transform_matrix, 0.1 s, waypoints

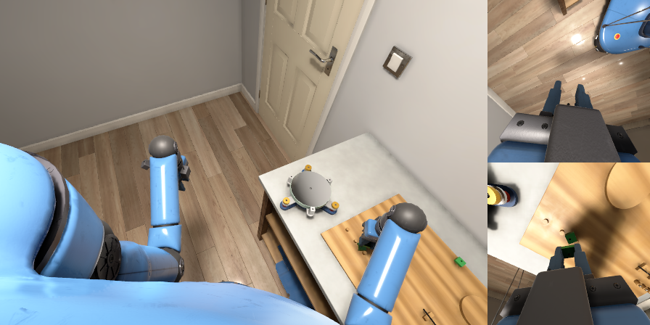R 414 -298 82, 1 -1 -100, -1 -100 1, 23. L 420 363 98, 4 -2 -100, -99 -10 -4, 30. Base. Camera 97 22 852, 53 17 -83, 31 -95 0
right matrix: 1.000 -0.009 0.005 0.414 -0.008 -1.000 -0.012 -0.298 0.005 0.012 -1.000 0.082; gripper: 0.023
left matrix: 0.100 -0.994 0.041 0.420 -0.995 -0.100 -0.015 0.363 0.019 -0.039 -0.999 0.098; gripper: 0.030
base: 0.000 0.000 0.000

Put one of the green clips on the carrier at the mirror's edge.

right matrix: 0.990 0.142 0.000 0.458 0.142 -0.990 -0.002 -0.179 0.000 0.002 -1.000 0.103; gripper: 0.000
left matrix: 0.100 -0.994 0.041 0.420 -0.995 -0.101 -0.016 0.364 0.020 -0.039 -0.999 0.098
